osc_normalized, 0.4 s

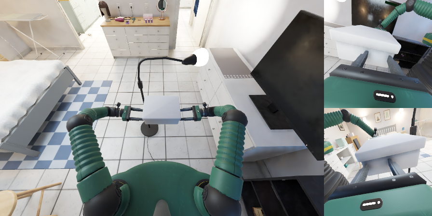R 543 -140 890, 0 98 -18, 100 0 0, 69. L 542 144 890, 0 -98 -18, -100 0 0, 68. Base. Head 0 54. Camera 109 0 1590, 58 0 -82, 0 -100 0

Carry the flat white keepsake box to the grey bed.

[0.000, 0.003, 0.001, 0.000, 0.000, 0.000, -0.25, 0.000, 0.003, 0.000, 0.000, 0.000, 0.000, -0.24, -0.004, 0.027, 0.056, 0.000, 0.000]
